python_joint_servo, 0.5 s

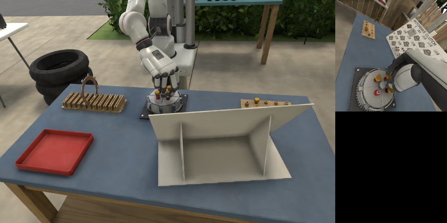R joints -1 5 119 34 51 -102, 550 128 106, 2 0 -100, 53 85 0, 10, tips 22 50 176, 34 83 178, 9 81 177, -14 61 79, -31 59 72. Torso joints 475. Base. Camera 1304 316 636, -75 -19 -64, -19 98 -7
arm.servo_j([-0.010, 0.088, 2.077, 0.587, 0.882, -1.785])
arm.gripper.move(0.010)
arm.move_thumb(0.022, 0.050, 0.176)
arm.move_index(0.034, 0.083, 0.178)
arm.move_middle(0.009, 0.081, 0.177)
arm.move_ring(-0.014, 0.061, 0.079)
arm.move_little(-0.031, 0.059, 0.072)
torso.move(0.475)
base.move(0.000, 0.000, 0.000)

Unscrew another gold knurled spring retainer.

arm.servo_j([-0.027, 0.429, 1.620, 0.085, 1.694, -2.681])
arm.gripper.move(0.000)
arm.move_thumb(0.024, 0.062, 0.173)
arm.move_index(0.032, 0.076, 0.176)
arm.move_middle(0.009, 0.079, 0.176)
arm.move_little(-0.030, 0.059, 0.072)
